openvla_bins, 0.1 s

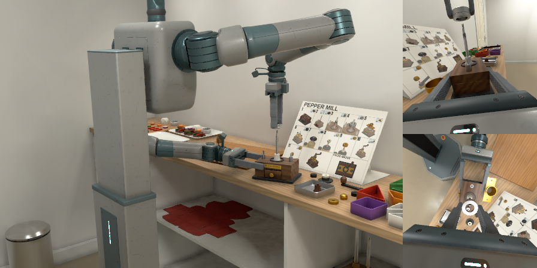R 297 -43 1876, 3 97 22, 47 -21 86, 47. L 262 118 1935, 88 16 -45, -48 21 -85, 100. Base. Camera 607, -3 -97 -22

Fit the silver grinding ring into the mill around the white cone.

128 132 129 128 128 128 68 128 128 128 128 128 128 179 128 128 128
